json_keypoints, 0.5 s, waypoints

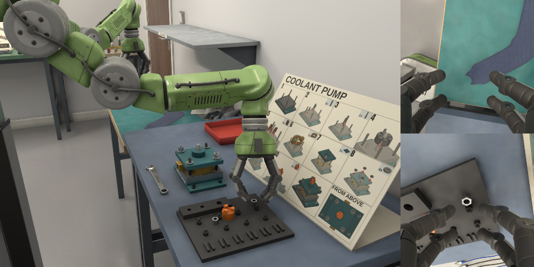R 587 -244 48, -4 -34 -94, 99 -14 1, 27, tips 18 -21 146, 18 22 147, -18 21 147, -18 -21 147. L 296 561 172, 0 0 -100, 92 39 0, 55, tips 19 35 146, 18 -36 146, -18 -35 147, -18 35 146. Base. Camera 369 -899 481, 13 92 -38, 99 -14 -1
{"right": {"points": [592.4, -203.8, 160.8, 563.8, -241.0, 47.9, 610.8, -247.7, 48.1], "thumb": [17.9, -21.4, 146.4], "index": [18.4, 22.0, 146.8], "middle": [-18.4, 21.1, 146.8], "ring": [-18.4, -20.9, 146.5]}, "left": {"points": [295.8, 560.7, 291.8, 330.2, 575.1, 171.8, 261.3, 546.2, 171.9], "thumb": [18.7, 35.1, 146.2], "index": [18.4, -35.6, 146.4], "middle": [-18.4, -35.1, 146.6], "ring": [-18.4, 35.3, 146.1]}, "base": [0.0, 0.0, 0.000]}

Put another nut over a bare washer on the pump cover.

{"right": {"points": [593.1, -203.0, 146.7, 564.6, -240.2, 33.8, 611.3, -246.8, 34.0], "index": [18.4, 22.0, 146.9], "middle": [-18.4, 21.4, 146.8], "ring": [-18.4, -20.4, 145.8]}, "left": {"points": [295.9, 560.9, 289.8, 330.2, 575.3, 169.8, 261.4, 546.4, 169.8], "thumb": [18.7, 34.9, 146.2], "index": [18.4, -36.2, 146.3], "middle": [-18.4, -34.9, 146.6], "ring": [-18.4, 35.4, 146.2]}, "base": [0.2, -0.1, 0.000]}
